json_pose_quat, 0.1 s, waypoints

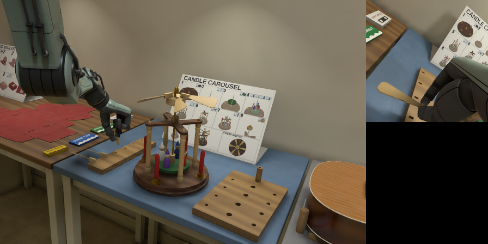R 618 281 87, 7 -1 -100, 98 -17 7, 0, tips 19 45 148, 22 66 150, 8 53 80, -13 49 71. Base. Camera -186 -415 527, 83 44 -34, 49 -87 7
{"arm": {"position": [0.618, 0.281, 0.087], "rotation": [0.025, 0.763, 0.645, 0.024], "gripper": 0.000, "thumb": [0.019, 0.045, 0.148], "index": [0.022, 0.066, 0.150], "middle": [0.008, 0.053, 0.080], "ring": [-0.013, 0.049, 0.071]}, "base": [0.000, 0.000, 0.000]}

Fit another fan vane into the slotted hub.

{"arm": {"position": [0.618, 0.259, 0.123], "rotation": [0.030, 0.762, 0.647, 0.023], "thumb": [0.021, 0.058, 0.144], "index": [0.024, 0.051, 0.144], "middle": [0.009, 0.053, 0.077], "ring": [-0.013, 0.050, 0.069]}, "base": [-0.001, 0.000, 0.000]}
